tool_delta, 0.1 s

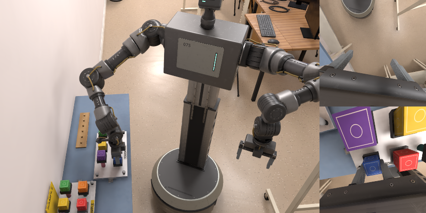R -201 1286 930, 0 100 -1, -11 1 99, 39. L 396 988 710, 0 100 0, 93 0 -38, 110. Base. Camera 1359, 1 70 72, 100 -2 0

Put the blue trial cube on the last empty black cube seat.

R500500500500500500514 L500500500 B500500500
